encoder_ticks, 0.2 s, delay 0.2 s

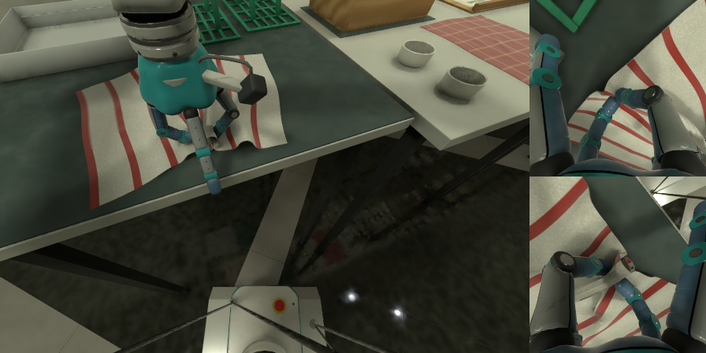R joints 75 2 -81 77 70 -81 -20, 360 91 8, 3 1 -100, -34 94 0, 9, tips 0 -17 116, 89 0 114, 0 6 110, -92 0 112. L joints 75 33 -76 66 -97 79 -23, 562 171 52, 3 1 -100, 34 -94 0, 0, tips 0 6 120, 77 0 121, 0 -6 120, -76 0 122. Torso joints 495. Base. Head 0 56. Camera 147 0 226, 56 0 -83, 0 -100 0
2899,2071,1126,2928,2847,1124,1822,9,0,-17,116,89,0,114,0,6,110,-92,0,112,2904,2426,1178,2797,939,2942,1792,0,0,6,120,77,0,121,0,-6,120,-76,0,122,495,0,0,2048,2049,2685

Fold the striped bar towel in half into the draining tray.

2898,2070,1126,2925,2847,1125,1821,88,0,-53,122,96,0,108,0,51,123,-95,0,110,2903,2425,1178,2794,939,2941,1790,0,0,-14,104,77,0,122,0,23,93,-77,0,121,495,0,0,2048,2049,2685
